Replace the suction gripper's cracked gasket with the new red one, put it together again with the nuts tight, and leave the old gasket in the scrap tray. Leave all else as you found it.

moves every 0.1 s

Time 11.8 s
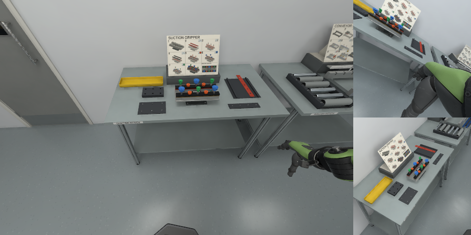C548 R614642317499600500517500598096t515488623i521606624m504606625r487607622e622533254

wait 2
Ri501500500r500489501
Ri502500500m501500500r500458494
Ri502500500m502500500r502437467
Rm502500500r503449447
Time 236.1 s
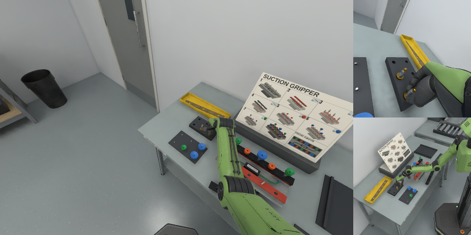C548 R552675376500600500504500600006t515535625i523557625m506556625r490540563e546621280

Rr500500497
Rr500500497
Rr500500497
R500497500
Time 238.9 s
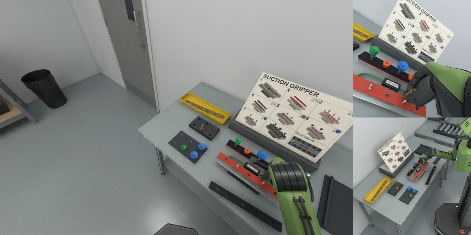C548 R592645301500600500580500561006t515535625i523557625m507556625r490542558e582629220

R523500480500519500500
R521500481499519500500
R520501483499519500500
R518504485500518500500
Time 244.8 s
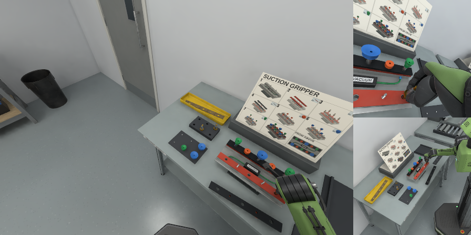C548 R604654290500600500595500531006t516535624i524558625m507555625r490542558e592621210

hold
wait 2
R500501500
R501503500500499500500
R501505499
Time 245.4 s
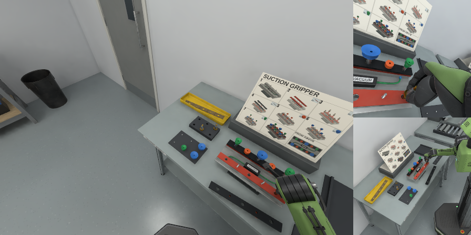C548 R604655290500600500595500532006t516535624i524558625m507555625r490542558e592621210

R500504499500498500500
R500504500500498500500
R499504500501497500500
R499505500500497500500
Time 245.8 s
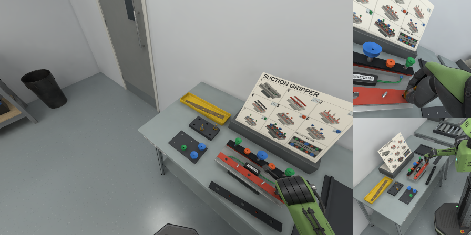C548 R604656290500600500594500535006t516535624i524557625m506554625r490542558e592621209

R499506500500496500500
R500500500500500500500
hold
hold
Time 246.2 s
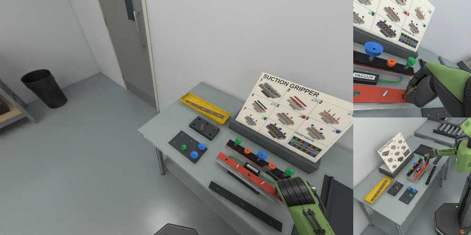C548 R604656290500600500593500536006t516535624i524558626m506555625r490542558e592621208

hold
hold
hold
R500496500500503500500
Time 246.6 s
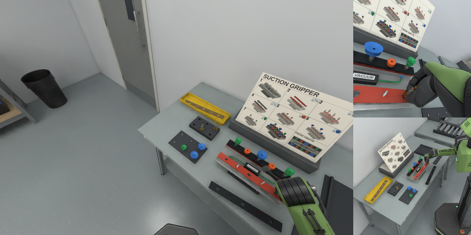C548 R604656290500600500593500536006t516535624i524558626m506555625r490542558e592621208

R500492500500505500500
R499492501500504500500
hold
hold
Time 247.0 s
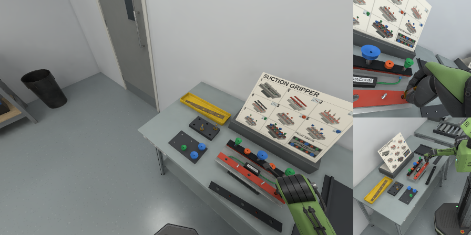C548 R604654290500600500595500531006t516535624i524558626m507555625r490542558e592621210

hold
hold
R500501500
R500503500500499500500
R500505499500498500500
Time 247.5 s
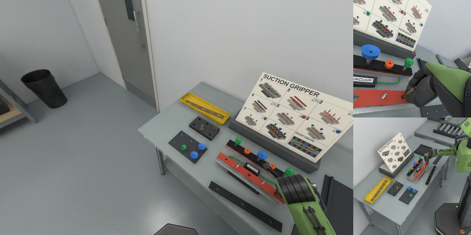C548 R604655290500600500595500532006t516535624i524558626m507555625r490542558e592621210

R500505499500498500500
R500504500500498500500
R500504500500497500500
R499505500500497500500
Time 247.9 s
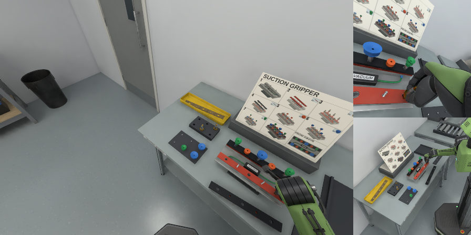C548 R604656290500600500594500535006t516535624i524558625m506554625r490542558e592621208

R499506501500496500500
R500500500500501500500
hold
R501500500t499507498
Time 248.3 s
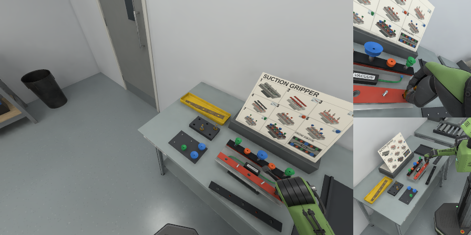C548 R604656290500600501594500535006t516535624i524558625m506555625r490542558e592621208

hold
hold
hold
R500496501500502500500
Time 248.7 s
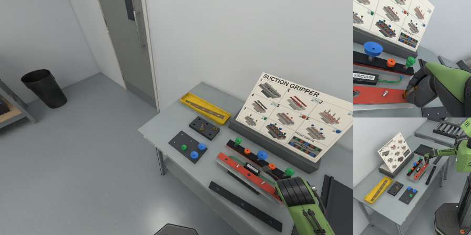C548 R604656290500600500594500535006t515536624i524558625m507555625r490542558e592621208

R500492501499504500500
R499492501
hold
Rt501506498
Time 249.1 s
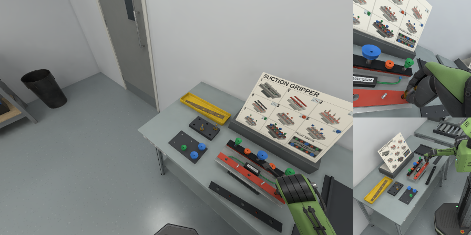C548 R604654290500600500595500532006t515535624i524558625m507555625r490542558e592621210

hold
hold
R501501500
R502503501500501500500
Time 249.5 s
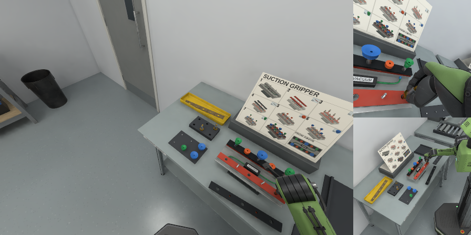C548 R604654290500600500595500532006t515535624i524558625m507555625r490542558e592621210

R503504502
R502504502500500500500
R501503501500498500500
R500504500
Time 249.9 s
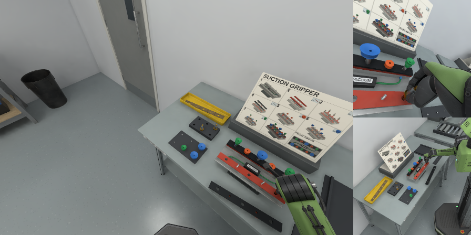C548 R605656291500600499595500532006t515535624i524558625m507555625r490542558e592621210

R500504500500497500500
R499505499500496500500
R499506499500496500500
R499506500501496500500
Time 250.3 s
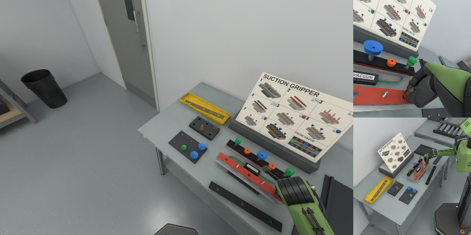C548 R605658291500600499593500537006t515535624i524558625m507555625r490542558e592621208

R499506501501497500500
R499505500500497500500
R499506500500497500500
R499505500500497500500
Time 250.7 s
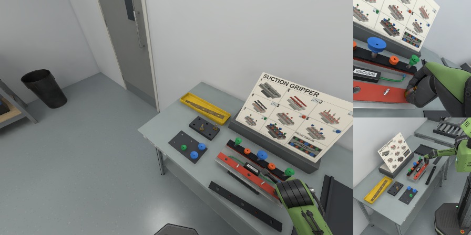C548 R605660291500600500591500541006t515535624i524558625m507555625r490542558e591621207

R499503500
Rt502506499
hold
hold
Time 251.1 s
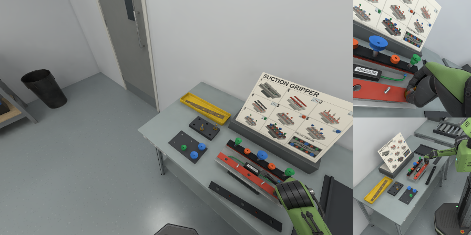C548 R605661291500600500591500542006t516535624i524557625m506555625r490542558e591621206

hold
hold
Rt500503499i500498499
Rt500499500i500501500m500501500
Rt500498500i500502500m500502500
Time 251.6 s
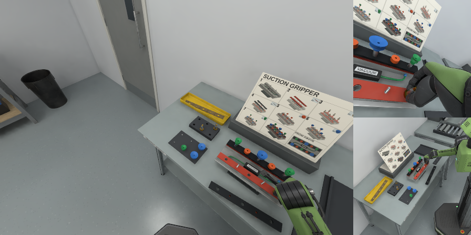C548 R605661291500600500591500542007t515534625i524558625m506555625r490542558e591621206

Rt500497500i500503500m500504500
Rt500496500i500504500m500505500
Rt500494500i500506500m500510500r500499503
Rt500496500r500499505
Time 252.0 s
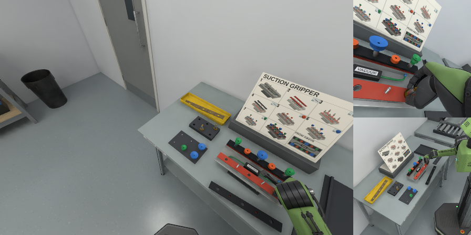C548 R605661291500600500591500542017t515530625i524563625m506561625r490542558e591621206

Rr500499506
Rr500499505
hold
R500492500500504500500
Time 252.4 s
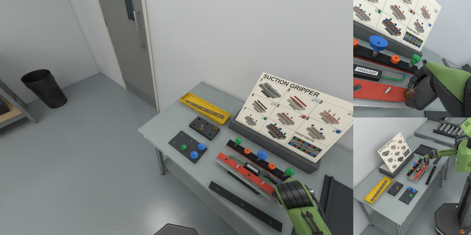C548 R605661291500600500591500542023t515528625i524566625m506566625r490540565e591621206

R500480500500510500500r500500501
R499470501500514500500
R498466502500515500500
R495471505499507500500
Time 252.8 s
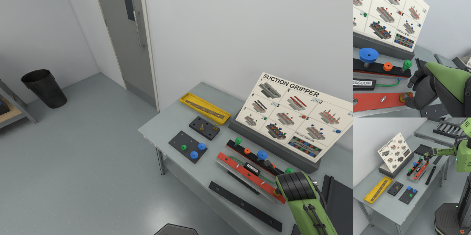C548 R604651291500600501597500526023t515528625i524566625m506566625r490540566e592622213

R490481509499495500500
R486491513499485500500
R484498515500481500500
R482501516500480500500
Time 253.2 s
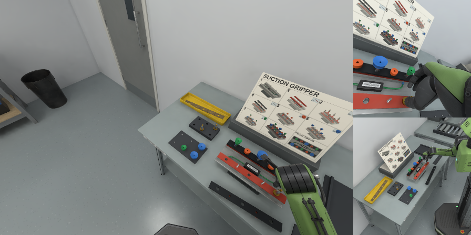C548 R599646296500600500591500541023t515528625i524566625m506566625r490540566e590624218

R480503517500481500500
R479504519500481500500
R478504520500481500500
R476504522501480500500
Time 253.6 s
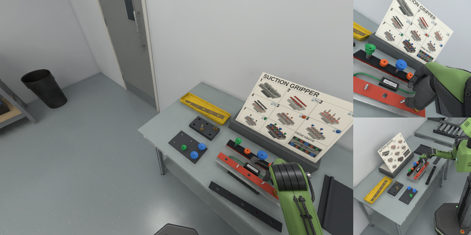C548 R591647303500600499577501564023t515528625i524566625m506566625r490540566e582629221

R474504523501480500500
R472505525500481500500
R470505527500481500500
R468505529500481500500
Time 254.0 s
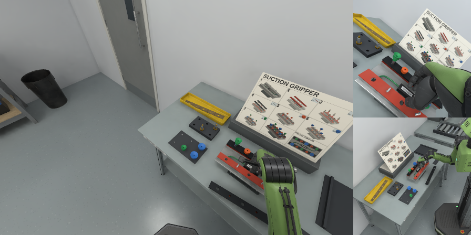C548 R580649314500600499556500583023t515528625i524566625m506566625r490540566e570634228

R466505530501480500500
R464505531501480500500
R463506532500481500500
R466506534500483500500
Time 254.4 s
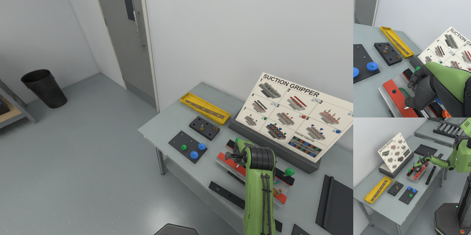C548 R566651326500600500531500595023t515528625i524566625m506566625r490540566e554637239

R470506536500485500500
R481506542500489500500
R492506548501494500500
R500507553
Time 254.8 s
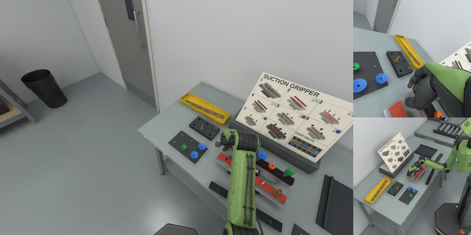C548 R559654344500600500515500599023t515528625i524566625m506566625r490540566e547634254

R503508556500499500500
R505508557500499500500
R505508558501499500500
R505507556
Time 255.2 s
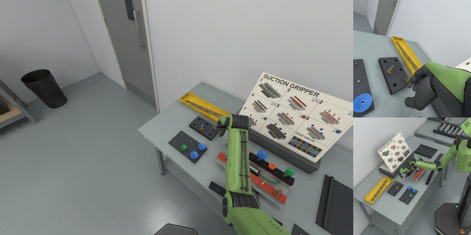C548 R560657367500600499512501599023t515528625i524566625m506566625r490540566e549625273

R505507553501500500500
R504510544501500500500
R503514534
R502522520
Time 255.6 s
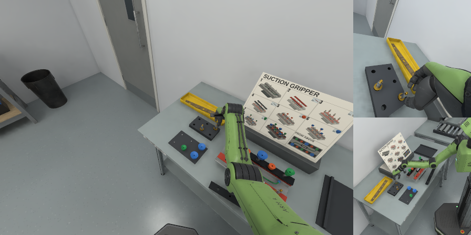C548 R561661385500600499511501599023t515528625i524566625m506566625r490540566e551612289

R502530509
R502532501
R502527500
R501517500
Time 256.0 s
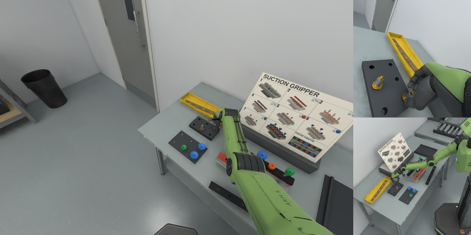C548 R561673388500600500512500599023t515528625i524566625m506566625r490540566e552607293

hold
hold
R500500499
Rt500502500i500498500m500499501
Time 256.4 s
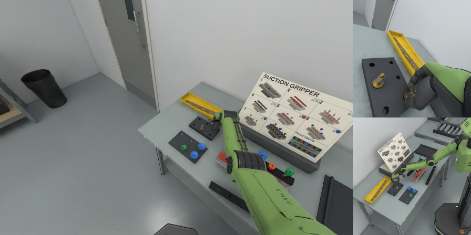C548 R562675388500600500512500599023t515528625i524566625m506566625r490540566e552606294

Rt500506500i500495500m500496501
Ri500495500m500495500
Rt500505500i500494500m500494500
Rt500505500i500494500m500494500
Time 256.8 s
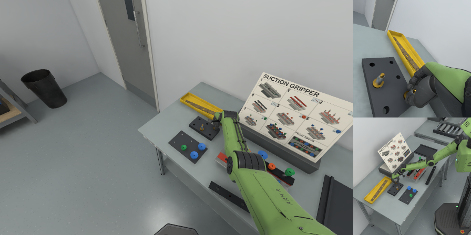C548 R562675388500600500512500599013t515533625i524560626m506562625r490540566e552606294

Rt500505500i500494500m500495500
Ri500494500m500494500
Rt500500499i500494499m500499499
Rt500506498i499498499m500496498
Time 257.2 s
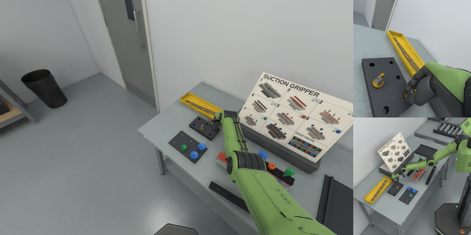C548 R562675388500600500512500599007t515534625i524554626m507558627r490540566e552606294

Rt500511496i499498498m499496497r500500497
Rt501509497i499500499m499497498
Rt501507498r500500497
Rr500500497
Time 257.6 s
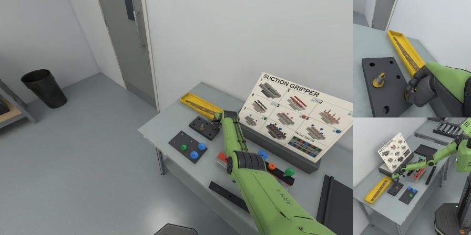C548 R562675388500600500512500599006t515536624i524556625m506558625r490540563e552606294

Ri499497499m500496499
Rr500501498
hold
R500496500r500501499
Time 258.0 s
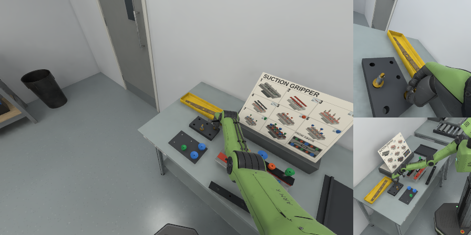C548 R562675388500600500512500599006t515536624i524555625m506558626r490541560e552606294

R500490500r500501499
R500484500t500507498m500496498
R500479499r500500499
R499476494i499496499m500495498
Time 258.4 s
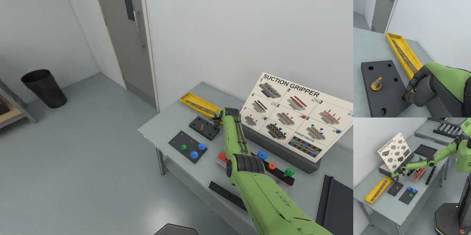C548 R562669388500600500512500599006t515536624i524555625m506558626r490542559e552609292

R499473486t500508498r500500499
R498474472
R497477459t501508498r500501499
R496481451499501500500
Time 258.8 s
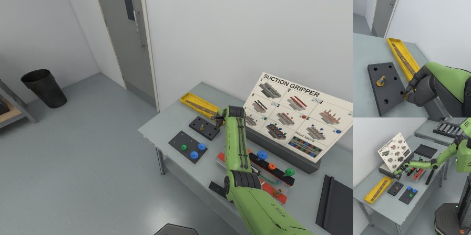C548 R561659377500600501512499599005t515536624i523555626m506558626r490542558e550619281

R496483448
R496484447499501500500
R496484447499501500500
R497484448499502500500
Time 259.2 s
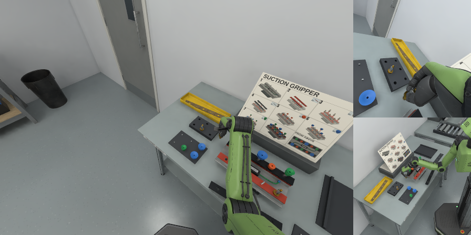C548 R559652356500600501514499599005t515536624i523555626m506558626r490543558e548630264

R498485449499502500500
R503487451499504500500
R510489454499507500500
R519493458499512500500
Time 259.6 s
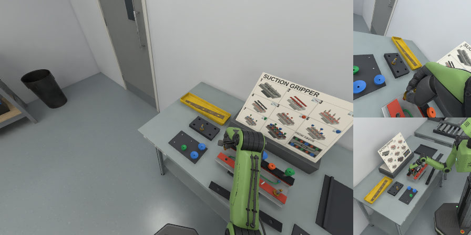C548 R560646336500600500520499598005t515536624i523555626m506558626r490543558e549635250

R527496462499516500500
R532499466499518500500
R533500470500518500500
R532501472500518500500
